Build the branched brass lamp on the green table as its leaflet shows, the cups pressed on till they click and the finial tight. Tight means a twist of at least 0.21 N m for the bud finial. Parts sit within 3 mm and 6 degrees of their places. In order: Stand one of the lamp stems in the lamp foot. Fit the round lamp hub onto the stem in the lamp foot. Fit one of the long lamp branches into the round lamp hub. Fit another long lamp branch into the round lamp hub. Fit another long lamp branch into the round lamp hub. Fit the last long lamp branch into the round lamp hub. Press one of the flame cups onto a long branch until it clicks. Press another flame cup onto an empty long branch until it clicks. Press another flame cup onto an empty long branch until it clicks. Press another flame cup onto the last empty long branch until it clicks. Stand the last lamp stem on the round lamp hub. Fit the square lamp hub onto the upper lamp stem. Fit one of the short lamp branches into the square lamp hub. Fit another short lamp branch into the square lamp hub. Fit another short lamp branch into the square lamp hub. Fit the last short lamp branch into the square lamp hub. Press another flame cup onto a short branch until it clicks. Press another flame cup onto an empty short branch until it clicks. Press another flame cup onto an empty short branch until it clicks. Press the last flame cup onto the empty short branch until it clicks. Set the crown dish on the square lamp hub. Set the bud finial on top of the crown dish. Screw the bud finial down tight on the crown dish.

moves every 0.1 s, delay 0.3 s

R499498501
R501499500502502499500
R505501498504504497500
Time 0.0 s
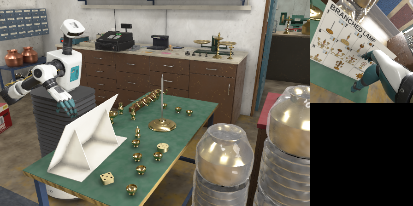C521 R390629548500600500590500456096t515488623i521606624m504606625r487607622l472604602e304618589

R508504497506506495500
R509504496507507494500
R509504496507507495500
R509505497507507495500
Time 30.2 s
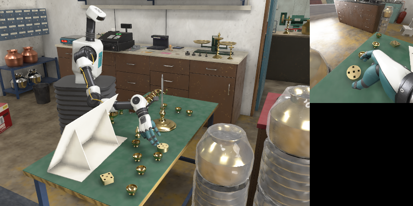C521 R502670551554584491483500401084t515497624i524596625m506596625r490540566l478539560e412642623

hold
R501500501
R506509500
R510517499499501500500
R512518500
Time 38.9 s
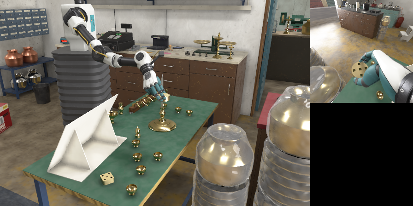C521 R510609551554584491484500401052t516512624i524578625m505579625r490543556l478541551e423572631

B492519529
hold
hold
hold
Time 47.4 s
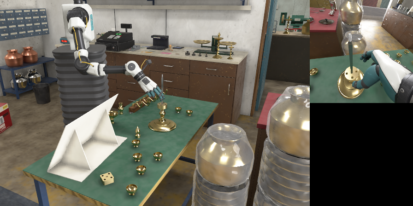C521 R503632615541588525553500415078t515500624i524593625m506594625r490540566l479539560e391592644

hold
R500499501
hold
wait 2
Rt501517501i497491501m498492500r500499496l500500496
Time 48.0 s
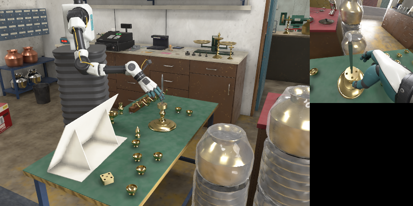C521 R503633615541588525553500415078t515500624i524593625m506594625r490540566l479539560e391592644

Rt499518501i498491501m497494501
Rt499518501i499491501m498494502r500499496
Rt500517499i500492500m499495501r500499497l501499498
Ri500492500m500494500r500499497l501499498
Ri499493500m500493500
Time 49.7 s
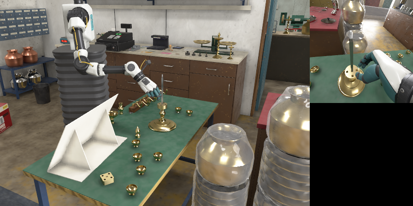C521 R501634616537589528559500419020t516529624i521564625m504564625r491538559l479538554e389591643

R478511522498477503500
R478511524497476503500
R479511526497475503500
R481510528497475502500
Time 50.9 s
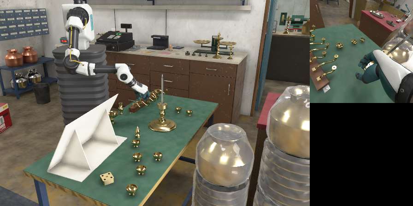C521 R478648647496595531600503504020t516529624i521564625m504564625r491538559l479538554e376589638

R495503540496473499500
R495503539496474498500
R495504538496475498500
R494506538496475498500
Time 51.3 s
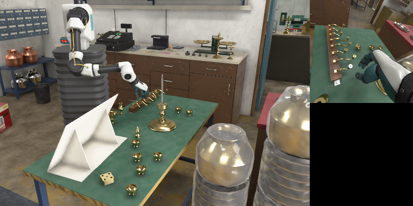C521 R474651664486597522591503541020t516529624i521564625m504564625r491538559l479538554e379596647

R494507537496475498500
R493510533497477498500
R494513528498479498500
R495514517498485498500
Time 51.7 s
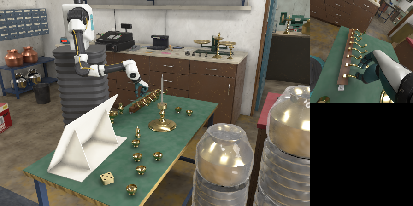C521 R472653679484598510569504572020t516529624i521564625m504564625r491538559l479538554e385602661

R496513508499491499500
R498508502500496499500
hold
hold
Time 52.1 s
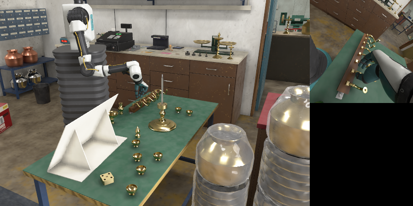C521 R470660689485599502547505588020t516529624i521564625m504564625r491538559l479538554e390606674

hold
R497509502499500501500
R494519503500500502500
R494521503
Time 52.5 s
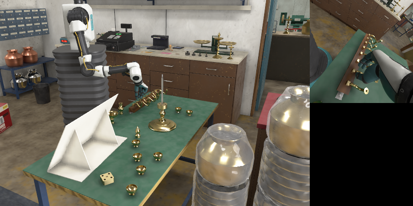C521 R470661689485599503546504589020t516529624i521564625m504564625r491538559l479538554e390606674

R496517501
R498510501
hold
hold
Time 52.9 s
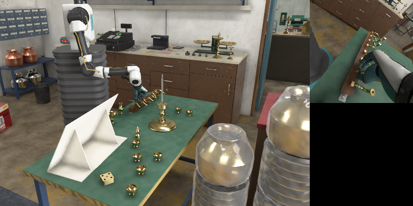C521 R468668690483599503546505589020t516529624i521564625m504564625r491538559l479538554e390606676

Rm501500500
Rt500506500i501495500
Rt500510500i501490497
Ri500490497
Rt500506500i499490496m499500500
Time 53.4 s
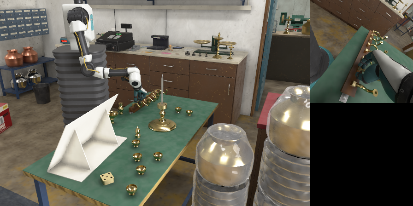C521 R467670689484599503546505589019t516530624i521563625m504563625r491538559l479538554e390606676

Rt500511498i499490496
Rt500516496m498501500
Rt500519494
Rt500520493m500501500
Rt500519494m501500500
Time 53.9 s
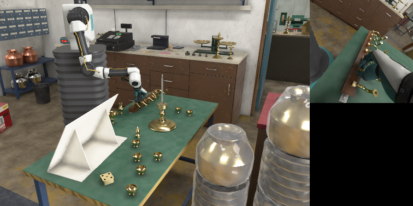C521 R467670690484599503546505588012t516534626i521559624m504563625r491538559l479538554e390606676

hold
hold
Rt502503498m500494500
Rt502502498
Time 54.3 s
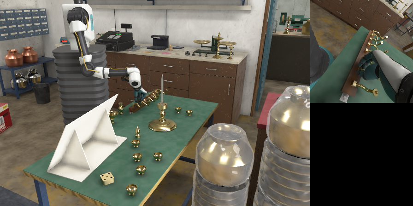C521 R467670689483599503546505588010t515538625i522561625m504564625r491538559l479538554e390606676

Rt502500499m500494500
Rt502505498m501493498
Rt501510497
Rt501516495
hold
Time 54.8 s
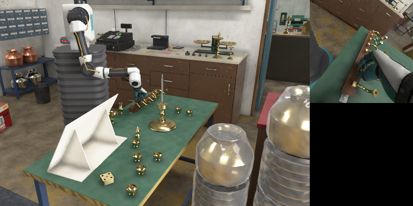C521 R467670690484599503546505588010t516534625i522558624m504558625r491538559l479538554e390606676

hold
Rt500507499m500494498
Rt499511498m500492497
Rt498511499
Rt498514497m500491496
R499497500t499518495m500490495
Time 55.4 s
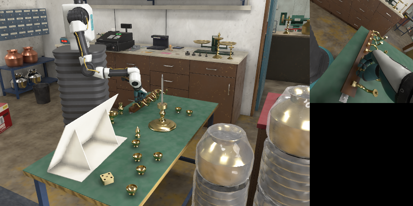C521 R467670690484599503546505588008t516534625i522559624m504555625r491538559l479538554e390606676

R499491500t499517495
R500484500
R500480500
R499481501
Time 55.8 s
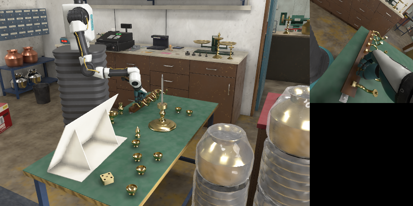C521 R467670690483599503546505589007t515535626i522559624m503554625r491538559l479538554e390606676

R499488502
R500495502
hold
hold
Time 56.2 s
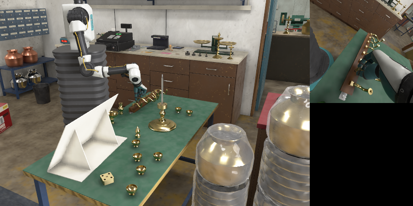C521 R467663689484599503546505589006t514535626i522558624m502554625r491538559l479538554e389606675

hold
hold
R499492495499503500500
R498485489499506500500
R497479483499510500500
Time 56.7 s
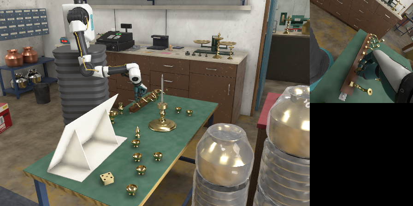C521 R467663690483599503546505589006t514535626i522558624m502553625r491538559l479538554e389606675

R497474478499513500500
R497472474499514500500
R499472472499514500500
R501473470499515500500
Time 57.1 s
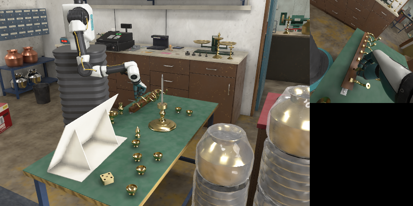C521 R467658685484599503554506584006t514535626i522558624m502553625r491538559l479538554e386605669

R502473469499516500500
R504475466498516500500
R507477464498516500500
R510480463499517501500
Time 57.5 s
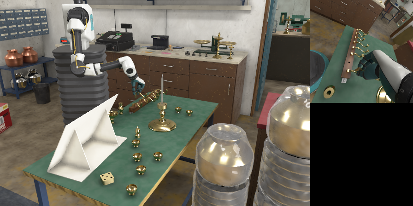C521 R466646673484599505570507571006t514535626i522558624m502553625r491538559l479538554e379599653

R512482462499517501500
R514486461499517501500
R516489461498516500500
R517492462498516500500
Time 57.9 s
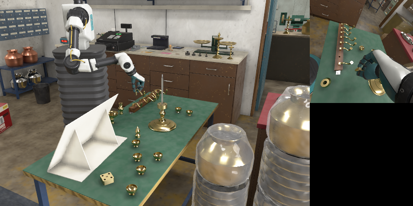C521 R469636655485599508587510548006t513535626i522558624m502553625r491538559l479538554e377585633

R518494462498516500500
R520496463499516501500
R521498463499517501500
R521499464498517501500
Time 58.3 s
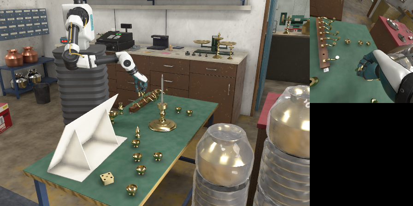C521 R475633640486599509595511529006t513535626i522558624m502553625r491538559l479538554e379579628

R520498465498516501500
R521497466498515500500
R522497467498515500500
R524496469499515501500
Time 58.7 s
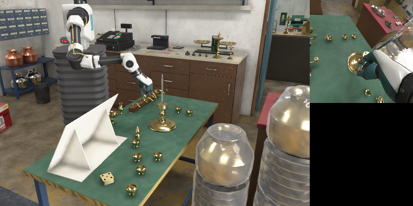C521 R484632624487598512599512504006t513535626i522558624m502553625r491538559l479538554e387580630

R527495474499515501500
R528493492498515501500
R527493512498515501500
R522497522498513501500
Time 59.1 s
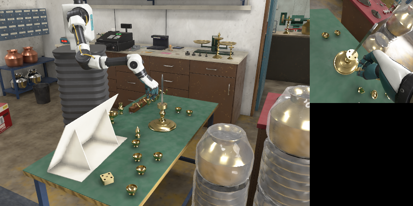C521 R495631607489598514597514479006t513535626i522558624m502553625r491538559l479538554e404580636

R515502523499511501500
R509505519499508500500
R505506512499504500500
R502503506
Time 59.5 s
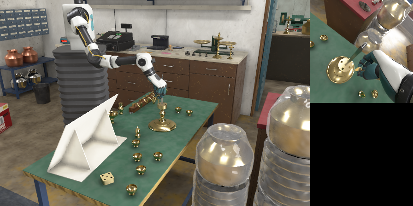C521 R505630610490598515591515462006t513535626i522558624m502553625r491538559l479538554e413582644

R500500503
hold
hold
hold
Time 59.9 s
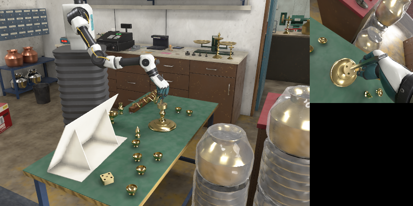C521 R508633615490598515588516455006t513535626i522558624m502553625r491538559l479538554e416584650

hold
R499497501
hold
hold
R497499500499503499500
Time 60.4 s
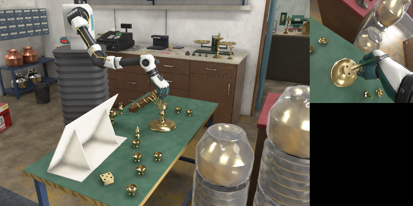C521 R508633615491598515588515455006t513535626i522558624m502553625r491538559l479538554e416584650

R496501500499505497500
R495503500499505497500
R496503499498504498500
R498504499
R499505499
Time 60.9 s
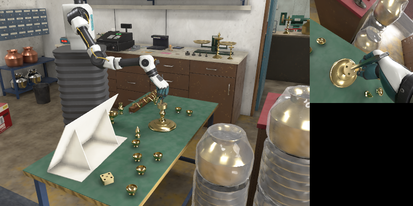C521 R508634615493599515586513452006t512535626i522558624m502553625r491538559l479538554e415585650

R500504500
R499503501
hold
R498499501
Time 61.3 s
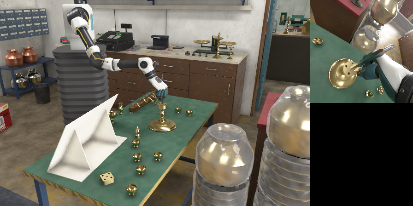C521 R507637614495599514585511448006t512535626i522558624m502553625r491538559l479538554e414587650

R499498501
hold
hold
R500499501501500502500
R501500501502499503500
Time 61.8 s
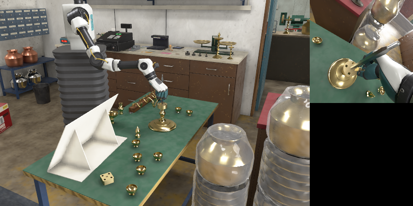C521 R507638614495599514585511448006t512535626i522558624m502553625r491538559l479538554e414587651

R501501501503499503500
R501503501502499503500
R500505501501499502500
R499506501
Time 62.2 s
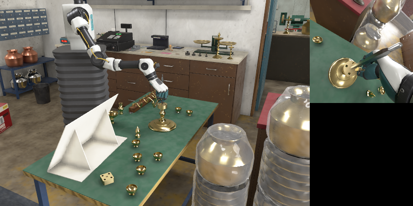C521 R507638614493599515585514449006t512535626i522558624m502553625r491538559l479538554e416586651

R499504501
hold
hold
Rt505490501i500505500m500505500
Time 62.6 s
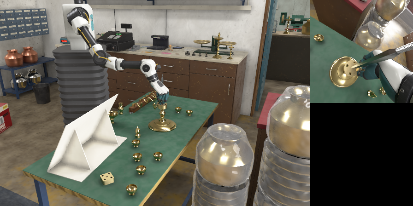C521 R508642614490598518585518450005t512535626i522558624m502553624r491538559l479538554e419584652

Rt509491500i499505500
Rt511493500i498505500m500505500
Rt505491499i499505499m500505499
Rt498497499i500504500m500506500
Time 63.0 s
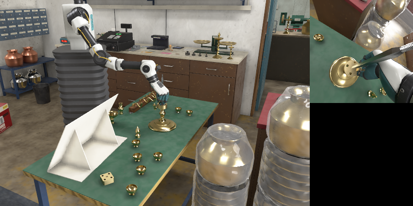C521 R508642614490598517585518450010t514532626i522559623m502554624r491538559l479538554e419584652

Rt495500499i501502501m501505501
R498498501t495504499i501497501
Rt497504499m501501501
Ri500498501
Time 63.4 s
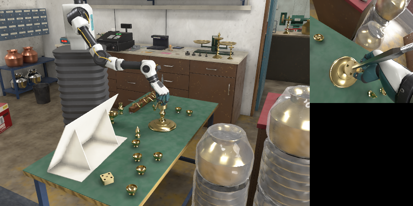C521 R508642614490598517585518450024t521524626i520564623m502560624r491538559l479538554e419584652

hold
Rt500501500i500501501
hold
R499496501
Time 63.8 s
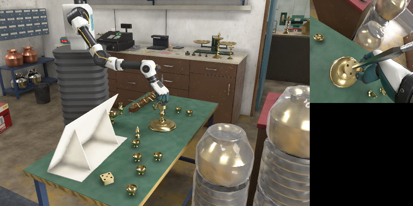C521 R508642614490598517585518450020t516528625i521563625m503563625r491538559l479538554e419584652

R500488499
R500478497
R494472493500496499500
R484473491500492499500
R470481489500489499500
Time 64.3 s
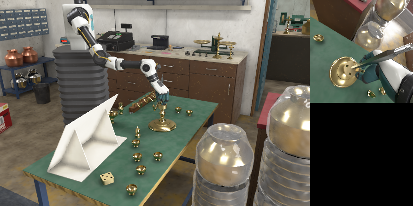C521 R508639613490598517585518450020t516528625i521563625m503563625r491538559l479538554e419584652

R462491492501486498500
R464506510501485498500
R473518529501484498500
R485525540501485499500
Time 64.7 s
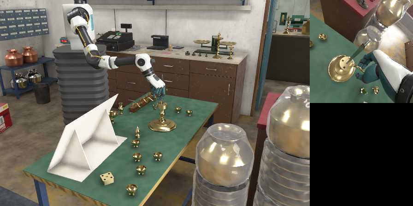C521 R500631609489598515591516461020t516529625i521563625m504563625r491538559l479538554e410583643

R493525542501485499500
R498524540502486499500
R500523537502487499500
R501517529501490499500
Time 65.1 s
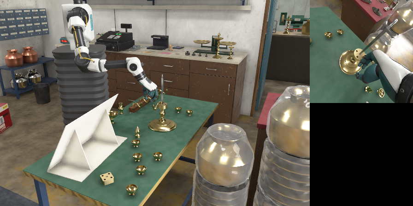C521 R490639621489598514598514483020t516529625i521563625m504563625r491538559l479538554e395586638

R500510520500493499500
R499504510
hold
hold
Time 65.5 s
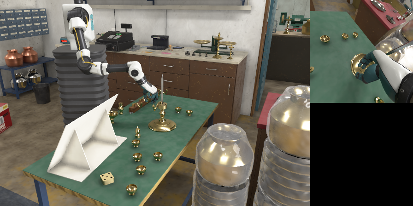C521 R490648635488598513599512500020t516529625i521563625m504563625r491538559l479538554e394592646

hold
hold
R500498501
hold
R501499501
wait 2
R499498501
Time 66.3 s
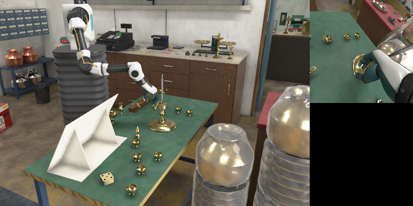C521 R490649636488598513599512502020t516529625i521563625m504563625r491538559l479538554e395593647

B500500501
B499501508
B497501520
B495501535
B493502548
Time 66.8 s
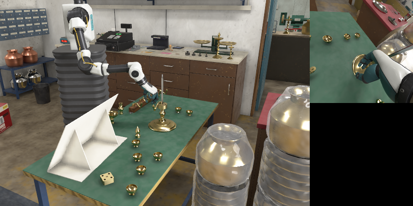C521 R491649637488598513599512502020t516529625i521563625m504563625r491538559l479538554e395593648

B492503559
B490502567
B490502571
B490503572
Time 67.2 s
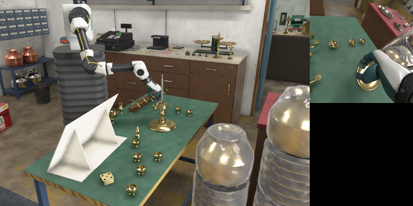C521 R498649649487598512599512511020t516529625i521563625m504563625r491538559l479538554e401593651

B490503571
B490502566
B492502559
B493502548
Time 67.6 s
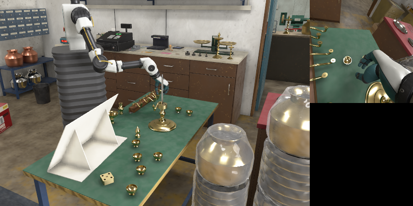C521 R510649682484598509593512534020t516529625i521563625m504563625r491538559l479538554e417593663

B495501535
B497501520
hold
hold
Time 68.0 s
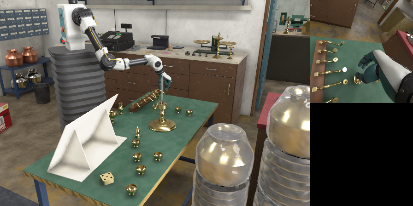C521 R513649704483598506587512548020t516529625i521563625m504563625r491538559l479538554e424593670

hold
R491500504500496499500
R480502508501491499500
R470504512501485499500
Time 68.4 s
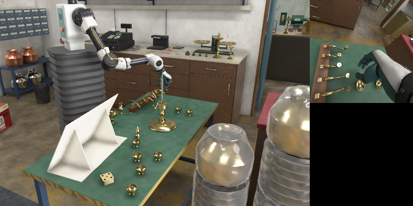C521 R514649710483598505585512551020t516529625i521563625m504563625r491538559l479538554e425593672

R463506515502481499500
R459508517502479498500
R458510517502479498500
R462513515502480499500
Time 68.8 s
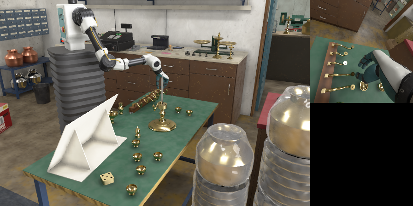C521 R505650713484599503576510564020t516529625i521563625m504563625r491538559l479538554e419595668

R469516512502482500500
R480517508502488500500
R491515503501494500500
R497508501500497500500
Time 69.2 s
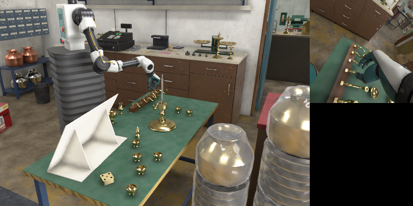C521 R490655719486599502557507582020t516529625i521563625m504563625r491538559l479538554e412597666

hold
hold
hold
R499509501500500501500
